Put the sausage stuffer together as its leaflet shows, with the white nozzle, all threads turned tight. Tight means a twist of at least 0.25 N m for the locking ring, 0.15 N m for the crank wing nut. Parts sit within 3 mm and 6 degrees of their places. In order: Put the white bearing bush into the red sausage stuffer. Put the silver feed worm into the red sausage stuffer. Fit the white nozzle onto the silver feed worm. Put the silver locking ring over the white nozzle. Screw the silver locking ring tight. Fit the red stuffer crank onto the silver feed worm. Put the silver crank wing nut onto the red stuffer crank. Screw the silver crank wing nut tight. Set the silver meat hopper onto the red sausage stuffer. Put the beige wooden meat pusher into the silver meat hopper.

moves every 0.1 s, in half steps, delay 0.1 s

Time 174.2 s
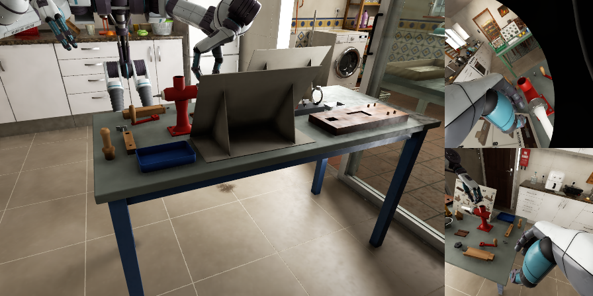C528 R351538528529594520539508408046t522525653i534591655m509591655e226537568 L485561492499600501592501539014t521460653i534425655m509425655e486524604

L502500501
hold
hold
hold
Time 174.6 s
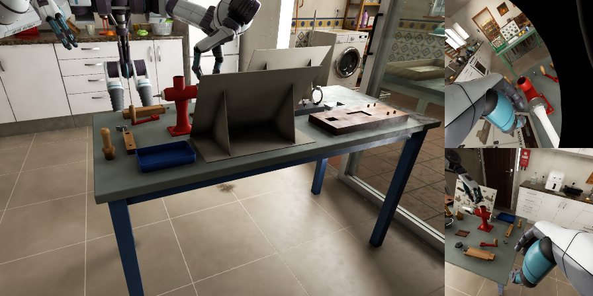C528 R352538529529594520539508408046t522525653i534591655m509591655e226537568 L485560493500600500592500539014t521460653i534425655m509425655e486524605

L500500500
hold
hold
hold
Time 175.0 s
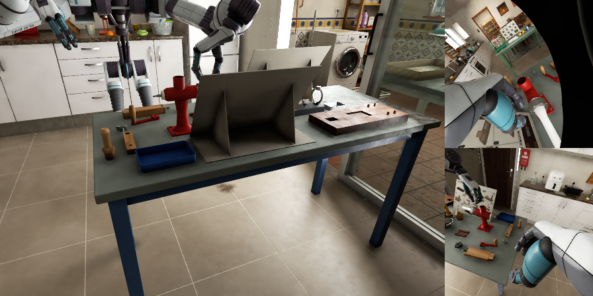C528 R352538529529594520539508408046t522525653i534591655m509591655e225537568 L485561492500600500592500540014t521460653i534425655m509425655e486524604

L500538500e503512505
L501566504
L497540516
L493490527
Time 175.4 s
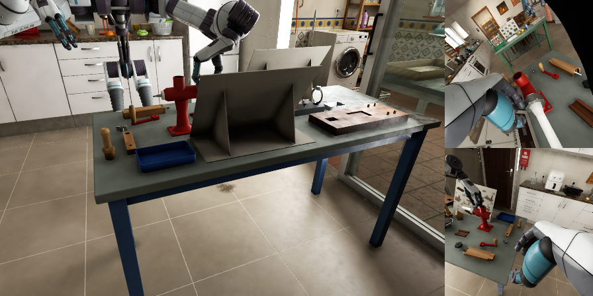C528 R351538528529594520539508408046t522525653i534591655m509591655e225537568 L485569492500600500592500540014t521460653i533426655m509425655e486527605

L482478549
L474488567i502499500
L475506574i502498500
L479516565i502498500
